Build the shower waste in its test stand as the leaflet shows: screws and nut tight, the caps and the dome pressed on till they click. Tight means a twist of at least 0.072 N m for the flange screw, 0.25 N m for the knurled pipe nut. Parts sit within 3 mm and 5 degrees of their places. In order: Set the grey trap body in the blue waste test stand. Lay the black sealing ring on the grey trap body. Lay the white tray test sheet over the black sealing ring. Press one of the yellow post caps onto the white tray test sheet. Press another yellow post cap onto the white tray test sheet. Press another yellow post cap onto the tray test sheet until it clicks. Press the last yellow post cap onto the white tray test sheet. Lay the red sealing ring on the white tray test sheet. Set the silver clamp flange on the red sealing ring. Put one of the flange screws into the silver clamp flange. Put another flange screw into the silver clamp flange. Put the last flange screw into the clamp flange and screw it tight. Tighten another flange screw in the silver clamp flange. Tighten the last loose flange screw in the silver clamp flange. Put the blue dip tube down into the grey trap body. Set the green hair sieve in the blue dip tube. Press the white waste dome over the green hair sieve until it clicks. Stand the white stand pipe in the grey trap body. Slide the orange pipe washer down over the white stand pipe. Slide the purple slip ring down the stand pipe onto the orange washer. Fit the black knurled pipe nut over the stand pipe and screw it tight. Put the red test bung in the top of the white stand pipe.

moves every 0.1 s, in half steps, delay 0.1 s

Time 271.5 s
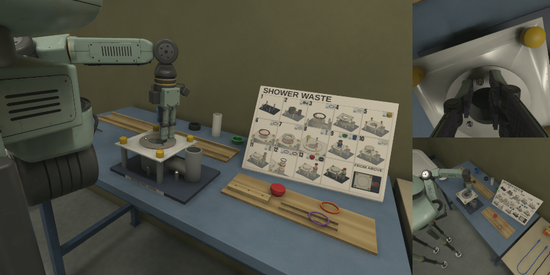C522 R474570432500600500580500440020e387517406

R507504498500374500500e508508509
R508504501500374500500e506508508
R508504503500374500500e506502506
R507504504500374500500e508506509
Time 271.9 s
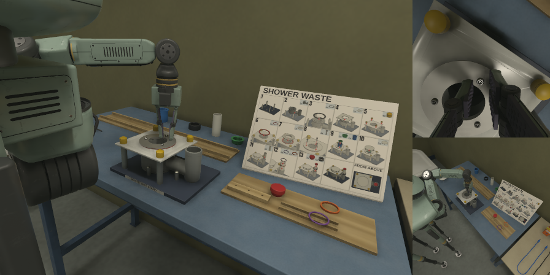C522 R475570431500600500599500513020e388518407

R507504504500374500500e506502506
R506504506500374500500e505500504
R504504508500382500500e506482494
R501502504500424500500
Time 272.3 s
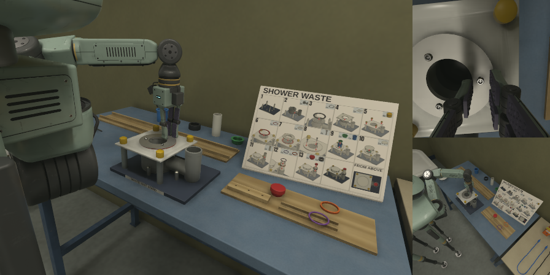C522 R476570432500600500544500590020e390517408

R501504503500468500500
hold
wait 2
R500504500500502500490
R500504500500502500490
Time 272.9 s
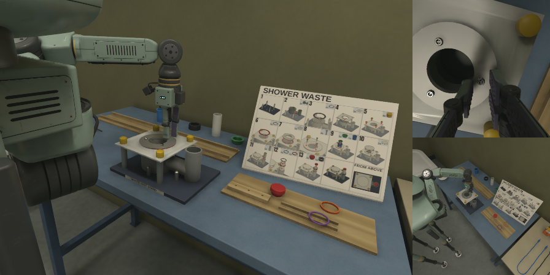C522 R476570433500600500530500595020e390515407

R502506501500500500490
R502504501500500500483
hold
R500504500
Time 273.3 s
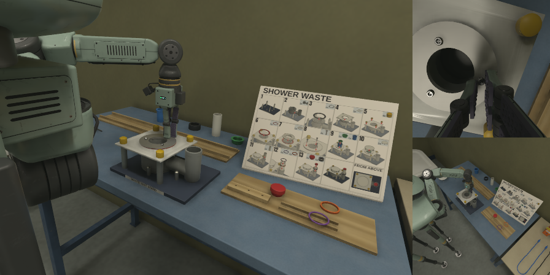C522 R476570433500600500530500595008e390515407

hold
hold
hold
hold
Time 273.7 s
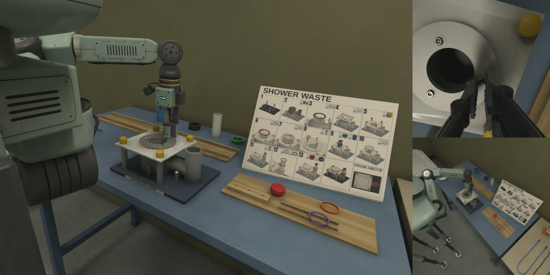C522 R476570433500600500530500595008e390515407

R500504500500510500500
R499504497500552500500
R497502495500596500500e495548522
R496502494500620500500
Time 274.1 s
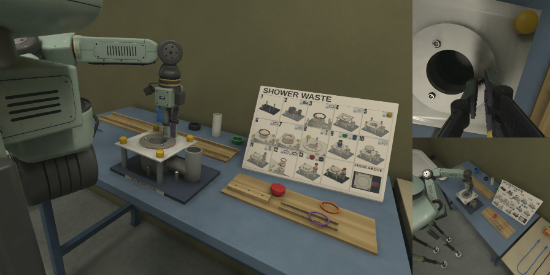C522 R476570432500600500551500586007e389520409

R495502496500628500500
R494502498500628500500e496534511
R494502500500628500500e496520505
R494502500500628500500e495502496
